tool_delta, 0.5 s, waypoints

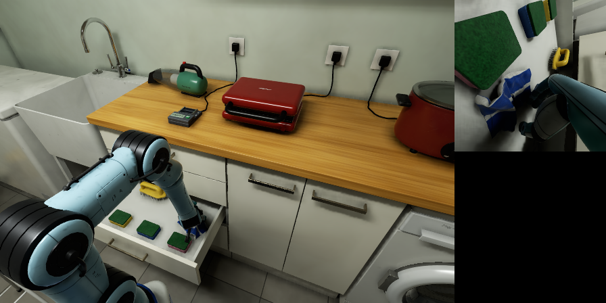R -160 972 722, 46 75 48, -84 19 51, 42, tips 18 26 148, 25 86 149, 5 86 149, -15 86 144, -33 88 130. Camera 1000, -1 62 79, 100 2 0

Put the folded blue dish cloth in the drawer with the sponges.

R501507502499500499499t500500500i500500500l500500500
